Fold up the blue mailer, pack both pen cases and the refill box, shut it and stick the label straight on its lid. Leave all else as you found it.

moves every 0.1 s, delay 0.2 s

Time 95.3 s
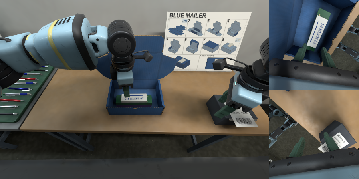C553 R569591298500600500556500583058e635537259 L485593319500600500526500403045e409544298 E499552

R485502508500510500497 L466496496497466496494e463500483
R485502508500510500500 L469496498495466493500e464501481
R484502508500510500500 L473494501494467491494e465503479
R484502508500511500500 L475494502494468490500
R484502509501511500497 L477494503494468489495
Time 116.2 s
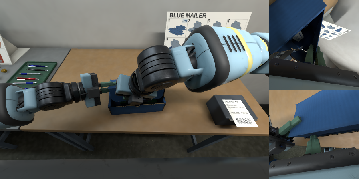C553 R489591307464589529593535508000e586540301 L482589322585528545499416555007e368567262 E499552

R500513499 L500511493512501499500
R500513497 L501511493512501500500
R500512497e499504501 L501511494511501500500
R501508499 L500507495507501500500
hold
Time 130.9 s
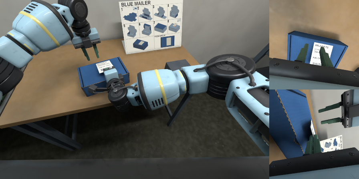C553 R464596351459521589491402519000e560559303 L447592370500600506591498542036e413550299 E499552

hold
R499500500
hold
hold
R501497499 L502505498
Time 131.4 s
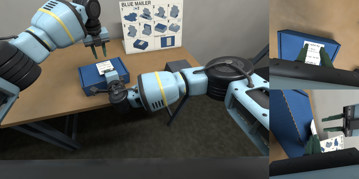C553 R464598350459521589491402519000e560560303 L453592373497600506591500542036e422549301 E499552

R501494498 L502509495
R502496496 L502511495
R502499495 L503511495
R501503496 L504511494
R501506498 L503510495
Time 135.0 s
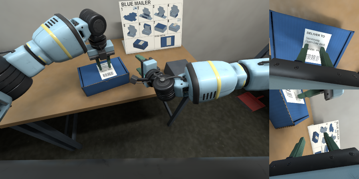C553 R503590359459521589491402519060e594550298 L460601360497600507591500542036e412557298 E499552

hold
hold
hold
hold
hold
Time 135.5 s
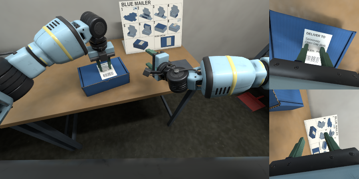C553 R512588365458521589491402519060e604547293 L460602360497600507591500542036e413558298 E499552

hold
R499500499
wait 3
L500497500
L501490497
L507487485
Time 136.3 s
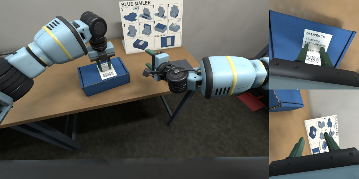C553 R512588365458521589491402519060e603547293 L459602360497600507591500542036e413558298 E499552

L512493473
L509503478
L504509491
L501513499
L500513500
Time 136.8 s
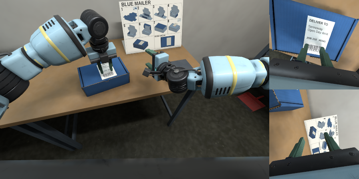C553 R512587365458521589491402519060e603547293 L463599352497600507591500542036e409559297 E499552

L500508500
hold
hold
R500501501 L500493500e499493501
L498481499500500500507
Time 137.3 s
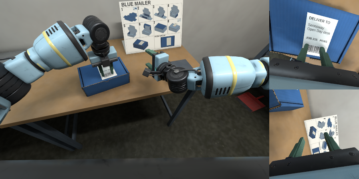C553 R512588365458521589491402519060e603547293 L463602352497600507591500542036e409560297 E499552

L486472495
L473473490500500500512
L461481486e464487486
L453490484500500500509e457486480
L450494482e456491475
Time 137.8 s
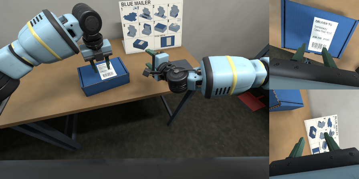C553 R512588365458521589491402519060e603547293 L455591348497600507591500542052e399554293 E499552

L451494482500500500510
L451495482
L451495482499500500509
L451494482
L454494483
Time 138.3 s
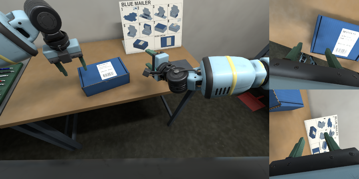C553 R512588365458521589491402519060e603547293 L431588339497600507591500542071e381551281 E499552

L472497490
hold
hold
L501500500
hold
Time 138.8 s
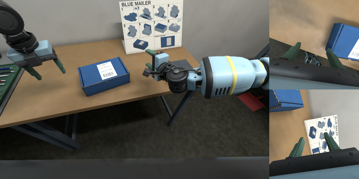C553 R512588365458521589491402519060e604547293 L413586332497600506591500542080e370551270 E499552

hold
hold
hold
hold
hold
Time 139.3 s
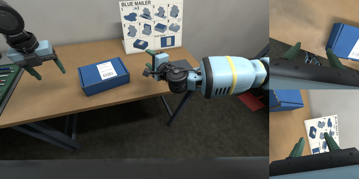C553 R512588365458521589491402519060e603547293 L413586332497600506591500542080e370551269 E499552

hold
hold
hold
hold
hold
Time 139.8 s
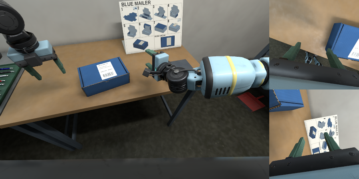C553 R512588365458521589491402519060e603547293 L413586332497600506591500542080e370551269 E499552

done
